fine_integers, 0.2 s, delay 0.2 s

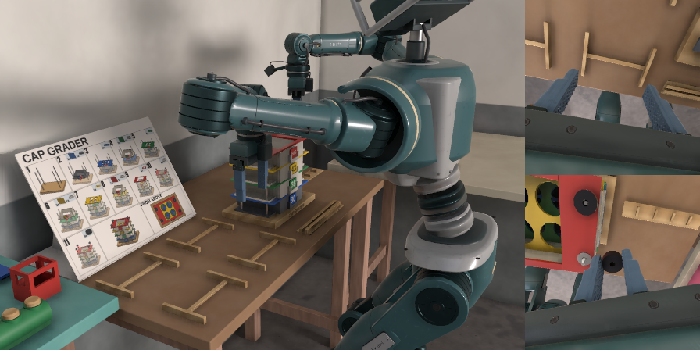R 411 -218 242, 0 0 -100, 38 -92 0, 25. L 326 183 162, 0 0 -100, -1 -100 0, 84. Base. Camera -259 1159 584, 47 -82 -32, -87 -49 0
41059,-21750,24163,30775,6157,66,2485,32623,18340,16180,31409,-82,-53,8378,0,0,0

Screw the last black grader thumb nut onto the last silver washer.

38581,-18000,23434,28696,12812,-29,1700,32622,18326,16155,31408,-83,-51,8378,1,-2,0
